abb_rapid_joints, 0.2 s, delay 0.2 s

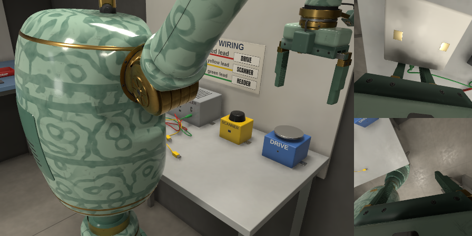R joints 16 137 0 123 164 -91 49, 308 -361 391, 0 0 -100, 0 -100 0, 110. L joints 60 68 -68 53 -118 87 147, 428 633 51, 1 0 -100, 18 -98 0, 34. Torso joints 386. Base. Camera -224 -687 584, 51 75 -42, 83 -56 1
T_ROB_R: MoveAbsJ [15.6,137.4,0.3,123.2,163.9,-90.9,49.4], vmax, fine, tool0;
T_ROB_R: g_MoveTo 110.0;
T_ROB_L: MoveAbsJ [59.8,68.1,-68.4,52.6,-118.4,86.9,147.1], vmax, fine, tool0;
T_ROB_L: g_MoveTo 33.7;
Set_torso [385.9];
Set_base [0.0,0.0,0.0];

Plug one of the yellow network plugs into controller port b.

T_ROB_R: MoveAbsJ [15.7,137.4,0.2,123.2,163.9,-90.9,49.4], vmax, fine, tool0;
T_ROB_L: MoveAbsJ [59.9,69.2,-68.4,54.4,-118.6,87.5,147.7], vmax, fine, tool0;
T_ROB_L: g_MoveTo 33.6;
Set_base [-0.2,-0.1,0.0];
